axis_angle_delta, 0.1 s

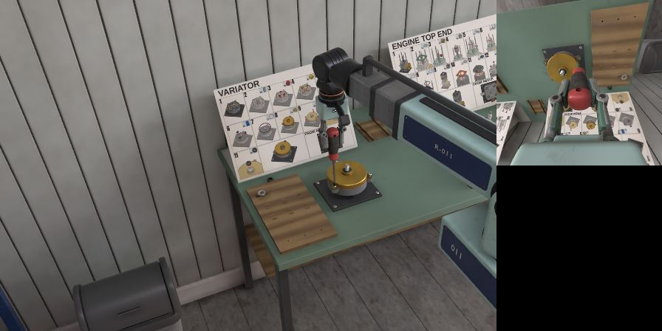R 178 -569 220, 0 0 -100, 100 -8 0, 31. Base. Camera 714 546 1120, -20 -76 -62, -94 33 -11

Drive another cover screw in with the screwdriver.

position: -0.1 -0.2 -0.3; rotation: 0.00 0.00 -1.00 38.7; gripper: 2.3
base: 0.0 0.0 0.0
